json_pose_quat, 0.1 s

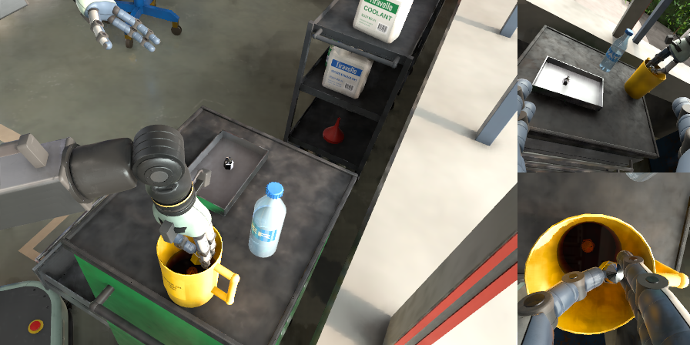R 711 -259 1106, 16 -1 -99, 77 -62 13, 13, tips 0 -8 144, 12 21 157, -12 23 157. L 663 201 1226, 51 -77 -37, -64 -63 43, 126, tips 0 75 145, 12 -74 147, -12 -74 147. Camera 654 -607 1720, 27 60 -75, 95 -29 10
{"right": {"position": [0.711, -0.259, 1.106], "rotation": [0.039, 0.897, 0.434, 0.072], "gripper": 0.013, "thumb": [0.000, -0.008, 0.144], "index": [0.012, 0.021, 0.157], "middle": [-0.012, 0.023, 0.157]}, "left": {"position": [0.663, 0.201, 1.226], "rotation": [0.376, 0.801, -0.206, 0.418], "gripper": 0.126, "thumb": [0.000, 0.075, 0.145], "index": [0.012, -0.074, 0.147], "middle": [-0.012, -0.074, 0.147]}}

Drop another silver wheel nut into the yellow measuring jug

{"right": {"position": [0.713, -0.260, 1.057], "rotation": [0.031, 0.898, 0.435, 0.058], "gripper": 0.000, "thumb": [0.000, -0.005, 0.142], "index": [0.011, 0.016, 0.157]}}
